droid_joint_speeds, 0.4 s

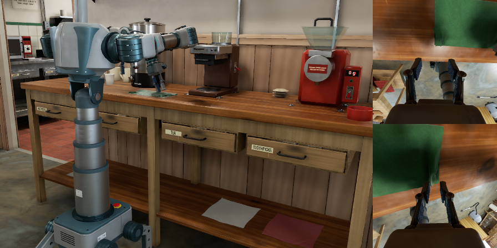R joints 101 15 -105 95 -87 97 -101, 464 -75 947, 0 -36 -93, -1 -93 36, 24. L joints 104 40 -93 110 100 -91 69, 449 144 1020, 0 0 -100, -1 -100 0, 60. Torso joints 349. Base. Camera -1061 -1145 1226, 83 49 -25, 51 -86 1

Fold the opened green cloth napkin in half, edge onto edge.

[0.08, 0.32, 0.24, 0.24, 0.12, -0.14, -0.06, 0.52, 0.00, 0.00, 0.00, 0.00, 0.00, 0.00, 0.00, 0.37, 0.000, 0.000, 0.000, 0.000]
